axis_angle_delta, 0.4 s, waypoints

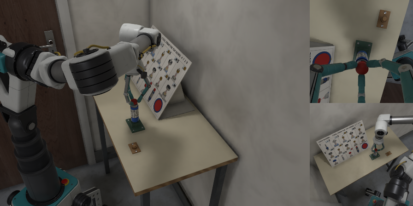R 267 -416 138, 2 2 -100, -56 83 0, 22, tips 0 -16 199, 16 10 199, -15 9 199. Base. Camera -523 -985 875, 68 40 -61, 51 -86 0

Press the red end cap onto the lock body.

position: 0.0 0.0 -0.3; gripper: 0.8; thumb: 0.0 1.0 -0.3; index: -1.5 -0.9 -0.5; middle: 1.4 -0.8 -0.5
base: 0.0 0.0 0.0
